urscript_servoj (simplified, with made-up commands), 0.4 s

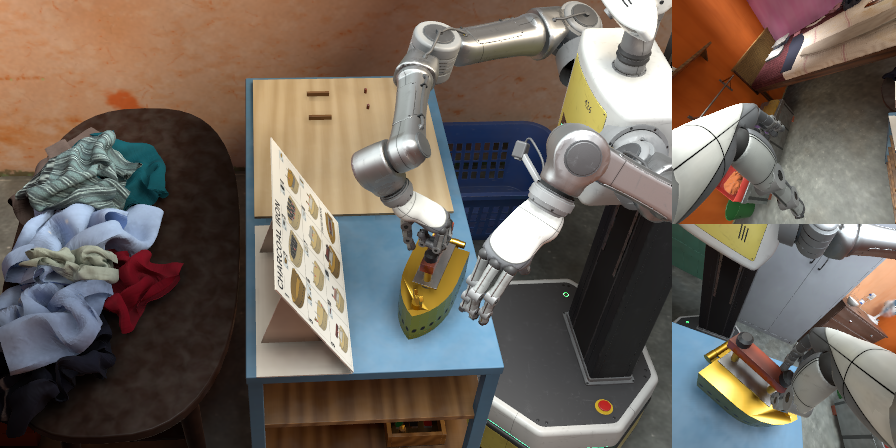R joints 104 2 -75 60 137 -87 -86, 484 243 176, -1 0 -100, -96 29 1, 21, tips 15 26 134, 18 79 135, 7 47 80, -11 43 71. L joints 53 117 -24 109 92 -91 57, 460 601 467, 0 0 -100, -77 -64 0, 104, tips 9 10 133, 25 -112 135, 7 -113 135, -11 -113 131. Torso joints 631. Base. Camera 796 1433 1446, -8 -70 -71, -100 8 3
right: servoj([1.8111, 0.0366, -1.3023, 1.0463, 2.3844, -1.5137, -1.4966])
right: rq_move(204)
right: set_thumb([0.015, 0.026, 0.134])
right: set_index([0.018, 0.079, 0.135])
right: set_middle([0.007, 0.047, 0.080])
right: set_ring([-0.011, 0.043, 0.071])
left: servoj([0.9255, 2.0466, -0.4163, 1.9021, 1.6007, -1.5817, 0.9914])
left: rq_move(0)
left: set_thumb([0.009, 0.010, 0.133])
left: set_index([0.025, -0.112, 0.135])
left: set_middle([0.007, -0.113, 0.135])
left: set_ring([-0.011, -0.113, 0.131])
set_torso([0.631])
set_base([0.000, 0.000, 0.0000])

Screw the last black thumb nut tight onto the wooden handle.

right: servoj([1.8273, -0.0694, -1.2638, 0.8551, 2.3477, -1.5783, -1.5413])
right: rq_move(203)
right: set_thumb([0.015, 0.024, 0.134])
right: set_index([0.015, 0.075, 0.135])
left: servoj([0.9258, 2.0429, -0.4106, 1.9040, 1.5983, -1.5882, 0.9945])
set_base([0.000, 0.000, 0.0008])
